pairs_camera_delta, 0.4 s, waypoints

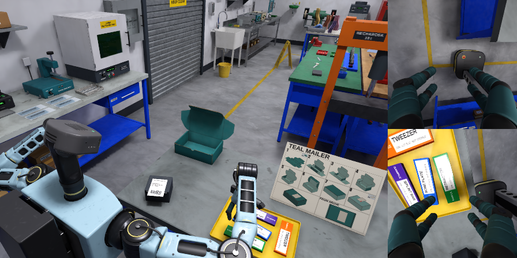R 183 343 1004, -2 86 51, -70 35 -62, 60, tips 19 -38 131, 19 38 131, -19 38 131, -19 -38 131. L -613 184 1227, 12 89 43, 86 12 -49, 59, tips 19 38 131, 19 -37 131, -19 -38 131, -19 38 131. Base. Camera 950, 2 -86 -51

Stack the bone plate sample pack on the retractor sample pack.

R: position x=-1 y=-1 z=+0 rotation rx=+0.0 ry=+0.1 rz=-0.1 grip=+1 thumb thumb_x=+0 thumb_y=+0 thumb_z=+0 index index_x=+0 index_y=+0 index_z=+0 middle middle_x=+0 middle_y=+0 middle_z=+0 ring ring_x=+0 ring_y=-1 ring_z=+0 | L: position x=-1 y=+0 z=+1 rotation rx=-0.1 ry=+0.1 rz=-0.1 grip=+1 thumb thumb_x=+0 thumb_y=+0 thumb_z=+0 index index_x=+0 index_y=+0 index_z=+0 middle middle_x=+0 middle_y=+0 middle_z=+0 ring ring_x=+0 ring_y=+0 ring_z=+0 | base forward=+7 left=-42 turn_left=+3.7
